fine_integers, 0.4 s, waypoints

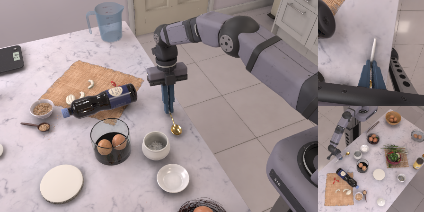R 200 -486 23, 3 23 -97, -99 14 0, 6. Camera 520 163 809, -27 -63 -73, -92 40 0
20030,-48602,2263,-19403,22263,2293,581

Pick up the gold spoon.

20824,-46657,9550,-18499,24961,358,38
